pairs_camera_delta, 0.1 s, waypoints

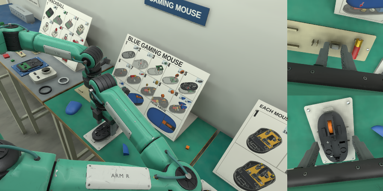R -148 122 802, -8 74 67, 75 49 -45, 72. L -221 -1 946, -7 74 67, 75 49 -45, 26. Camera 1478, 7 -74 -67

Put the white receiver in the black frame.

R: position x=+9 y=-6 z=-14 rotation rx=-0.1 ry=+0.5 rz=+0.3 grip=-1 | L: position x=+0 y=+0 z=+1 rotation rx=-0.1 ry=+0.1 rz=-0.3
